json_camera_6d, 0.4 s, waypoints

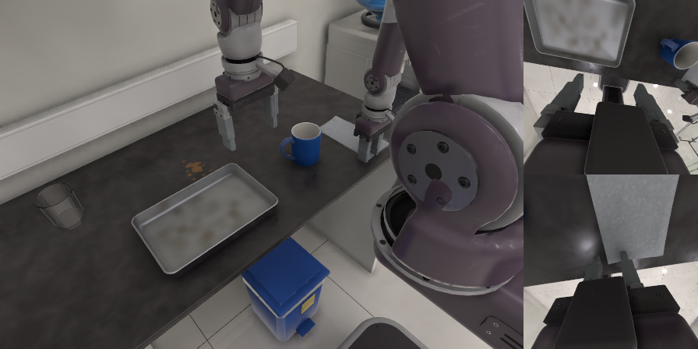R 295 -59 908, 8 73 68, 77 -48 43, 35. L -22 -86 646, 7 73 68, 76 -48 43, 94. Camera 609, -7 -73 -68
{"right": {"position": [0.295, -0.059, 0.908], "rotation": [-0.636, -0.485, 0.600, 0.767, -0.478, 0.428], "gripper": 0.035}, "left": {"position": [-0.022, -0.086, 0.646], "rotation": [-0.641, -0.487, 0.594, 0.764, -0.478, 0.433], "gripper": 0.094}}

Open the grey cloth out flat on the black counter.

{"right": {"position": [0.297, -0.059, 0.910], "rotation": [-0.636, -0.485, 0.600, 0.768, -0.477, 0.428], "gripper": 0.020}, "left": {"position": [-0.022, -0.086, 0.646], "rotation": [-0.641, -0.487, 0.594, 0.764, -0.478, 0.433], "gripper": 0.094}}
